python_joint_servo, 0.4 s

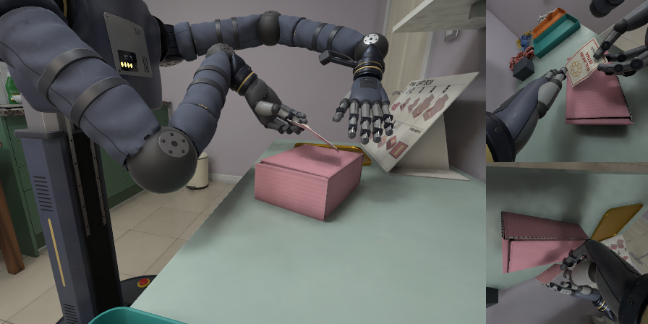R joints 45 0 -67 116 -3 -109 -63, 484 38 947, 88 -41 -24, 11 68 -73, 0, tips 12 44 122, 22 49 123, 4 67 125, -13 65 121, -28 68 109. L joints 102 19 -124 59 -27 63 106, 605 83 917, -10 5 -99, 5 100 4, 30, tips 55 -104 74, 27 -143 96, 4 -154 102, -17 -144 97, -40 -123 85. Torso joints 646. Base. Camera 496 -507 1011, -22 94 -27, 97 24 1
right.servo_j([0.784, 0.008, -1.164, 2.021, -0.058, -1.902, -1.094])
right.gripper.move(0.000)
right.move_thumb(0.012, 0.044, 0.122)
right.move_index(0.022, 0.049, 0.123)
right.move_middle(0.004, 0.067, 0.125)
right.move_ring(-0.013, 0.065, 0.121)
right.move_little(-0.028, 0.068, 0.109)
left.servo_j([1.785, 0.339, -2.163, 1.031, -0.465, 1.102, 1.856])
left.gripper.move(0.030)
left.move_thumb(0.055, -0.104, 0.074)
left.move_index(0.027, -0.143, 0.096)
left.move_middle(0.004, -0.154, 0.102)
left.move_ring(-0.017, -0.144, 0.097)
left.move_little(-0.040, -0.123, 0.085)
torso.move(0.646)
base.move(0.000, 0.000, 0.000)

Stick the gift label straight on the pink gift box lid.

right.servo_j([0.787, 0.018, -1.153, 2.013, -0.048, -1.885, -1.101])
right.move_thumb(0.016, 0.051, 0.120)
right.move_index(0.020, 0.050, 0.122)
left.servo_j([1.791, 0.354, -2.162, 1.050, -0.461, 1.080, 1.872])
left.move_thumb(0.056, -0.103, 0.075)
left.move_index(0.026, -0.143, 0.097)
left.move_middle(0.004, -0.153, 0.102)
left.move_ring(-0.018, -0.144, 0.097)
